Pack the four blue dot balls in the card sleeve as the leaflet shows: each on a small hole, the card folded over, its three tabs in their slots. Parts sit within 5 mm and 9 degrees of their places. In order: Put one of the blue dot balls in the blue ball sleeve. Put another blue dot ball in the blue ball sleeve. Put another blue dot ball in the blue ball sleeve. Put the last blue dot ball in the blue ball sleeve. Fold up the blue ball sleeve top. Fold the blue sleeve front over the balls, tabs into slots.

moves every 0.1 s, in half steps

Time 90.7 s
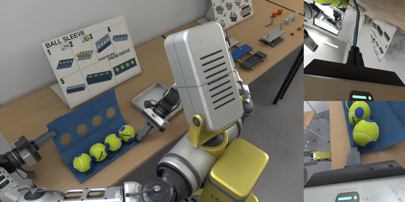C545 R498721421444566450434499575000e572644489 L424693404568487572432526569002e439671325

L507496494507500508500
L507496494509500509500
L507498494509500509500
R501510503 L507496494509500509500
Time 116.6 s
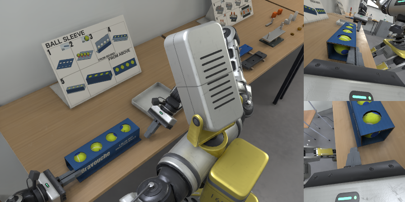C545 R505720423444567451434500575000e581641488 L449713378571512569570500428002e451674290

hold
L498500499
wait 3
L500500500
L500500500500500500500
hold
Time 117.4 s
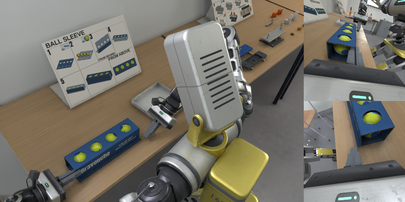C545 R505720423444567451434500575000e581641488 L449713378571513569570500428002e451674290

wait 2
L500498500502500501500
L499498502
L499498502503500499500
hold
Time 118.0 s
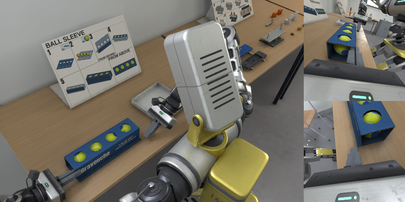C545 R505720423444567451434500575000e581641488 L449712378571512569569500428002e451674290

L500498500503498497500
hold
hold
hold
L500502500
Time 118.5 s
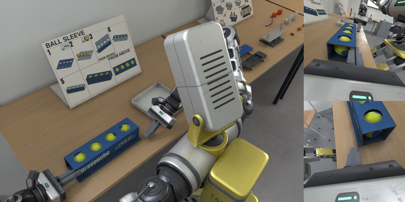C545 R505720423444567451434500575000e581641488 L449712378571512570570500429002e451674290

hold
L500504500
hold
L500502500500500500500
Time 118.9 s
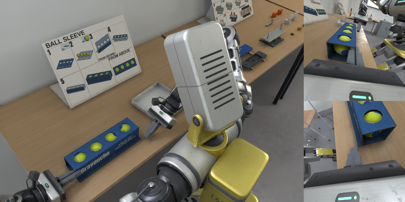C545 R505720423444567451434500575000e581641488 L449713378571511570570500429002e451674290

hold
L500502500
L500504500
L500504500499500502500
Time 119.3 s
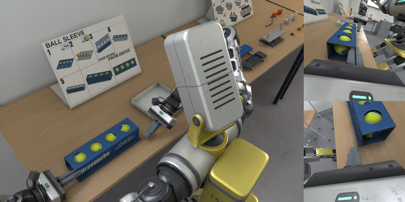C545 R506720423444567451434500575000e581641488 L449713378571512570570500429002e451674290

L500504500
L500506500
hold
L500506500497500501500
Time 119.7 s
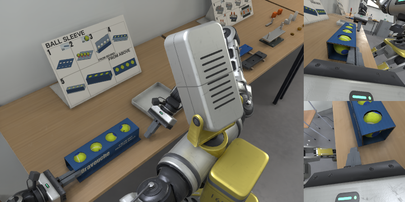C545 R506720423444567451434500575000e581641488 L449713378571512570570501429002e451675290

L500508500
hold
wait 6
L500500500503500499500
hold
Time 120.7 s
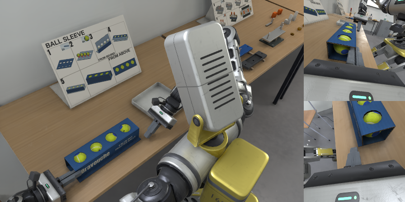C545 R506720423444567451434500575000e581641488 L449713378571511570570502429002e451675290

hold
hold
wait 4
L500500500500500500514
L500500500500500500508
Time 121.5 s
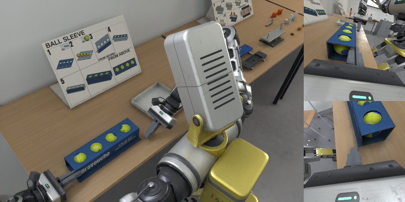C545 R505720423444567451434500575000e581641488 L449713378571512570570502429010e451675290

hold
hold
hold
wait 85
R499498502 L496504498497500501500
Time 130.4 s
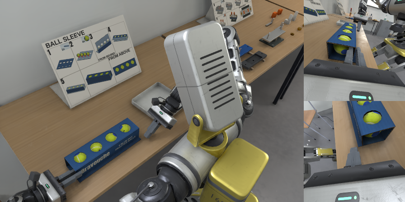C545 R505720423444567451434500575000e581641488 L449713378571512570570502429010e451675290

R499496506500500500508e507498499 L494506495493500501500
R500492511e517502501 L491502491
R500488515500500500505e525500503 L488498488
R499484522e530502501 L483498484
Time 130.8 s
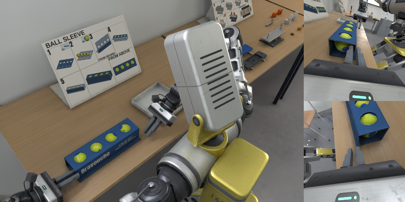C545 R505717426444567451434500575011e584641488 L446714375571514569570500429010e451674290

R498480523500500500514e544520504 L480498480500500500503
R498476523e552538506 L480494480
R498474523500500500513e550542505 L479490479500500500515
R499472526e543536502 L480484480
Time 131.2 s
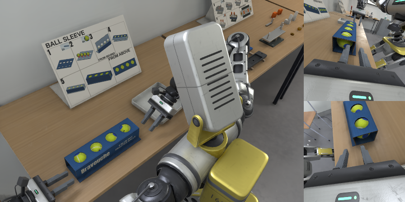C545 R505713431444567451434500575038e594647489 L442713371571514569570500429028e452674289

R499472526500500500513e535530500 L483478484500500500515
R499474526e531526499 L484474486
R497476525500500500513e527520499 L484472486500500500515
R497474525e519514497 L486472487
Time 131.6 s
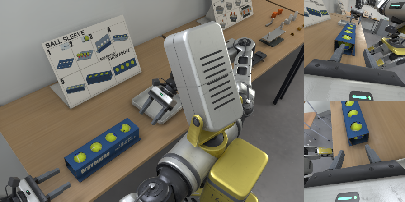C545 R505706437444567451434500575064e601653489 L438706368571514569570500429058e452672288

R499472526500500500513 L485470489500500500515
R499474526 L485470489
R499472526500500500513 L488472488500500500515
R497470525 L489472486
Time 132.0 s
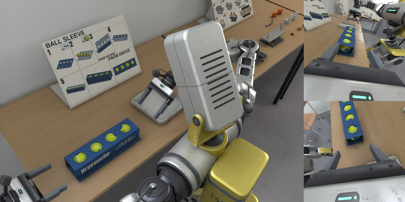C545 R505700443444567451434500575090e604654488 L435700365571514569570500429088e453671287

R498470523500500500511 L486474487500500500512
R498474523 L486476487
R499476522500500500507 L486476487500500500508
R498480519 L490478489
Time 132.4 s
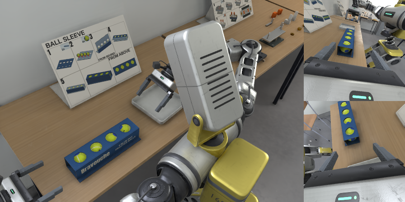C545 R505694448444567451434500575108e606654488 L432694362571515569570500429108e453670287

R499484513 L491484491
R498490510 L494488495
R499494506 L496492498
hold
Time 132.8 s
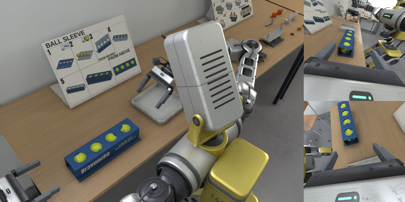C545 R504692450444567451434500575108e606653487 L431692361571515569570500429108e453669287

hold
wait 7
L498500499
hold
L500500500
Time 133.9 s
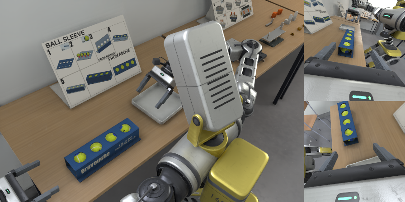C545 R504692450444567451434500575108e606653487 L431692361571514569570500429108e453669287

hold
hold
hold
hold
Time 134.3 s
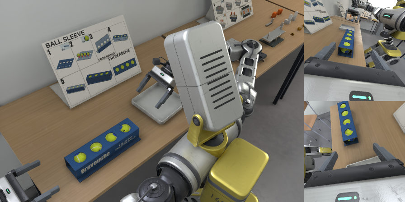C545 R504692450444567451434500575108e606653487 L431692361571514569570500429108e453669287

done
